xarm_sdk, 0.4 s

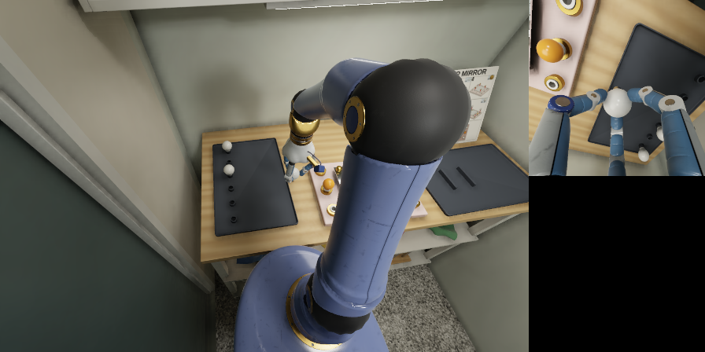R 431 -17 141, 1 1 -100, 13 99 1, 32, tips 0 -23 146, 21 12 146, -21 13 146. Base. Camera 13 140 706, 59 -9 -80, -15 -99 0
arm.set_servo_cartesian([431.2, -17.0, 141.4, 179.3, 0.3, 172.7])
arm.set_gripper_position(194)
arm.move_thumb(0.0, -23.3, 146.1)
arm.move_index(21.3, 12.2, 145.9)
arm.move_middle(-21.4, 12.6, 146.1)
base.move(0.0, 0.0, 0.0)

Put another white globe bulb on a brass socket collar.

arm.set_servo_cartesian([403.7, -119.9, 142.1, 179.8, 0.1, 167.1])
arm.set_gripper_position(106)
arm.move_thumb(0.0, -10.0, 140.7)
arm.move_index(3.5, 2.3, 136.9)
arm.move_middle(-2.8, 1.9, 136.3)
base.move(0.0, 0.1, 0.0)
